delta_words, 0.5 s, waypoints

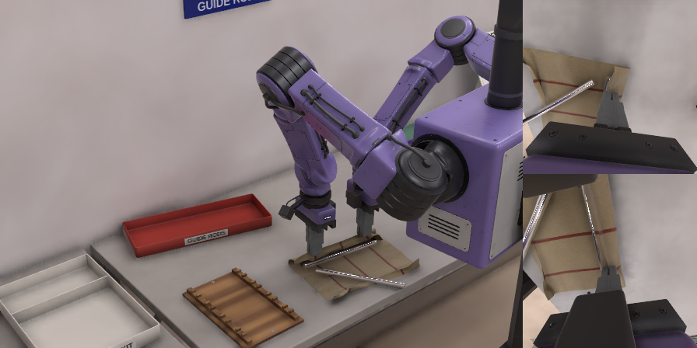R 225 973 1568, -1 100 1, -51 -1 86, 2. L 102 974 1493, 0 100 0, -51 0 86, 2. Base. Camera 1815, -1 46 89, 100 2 0

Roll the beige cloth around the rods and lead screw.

R left 2 up 8 away 4 ccw 1 close 2 L left 3 up 6 away 5 tipaway 0 close 2 B501500500
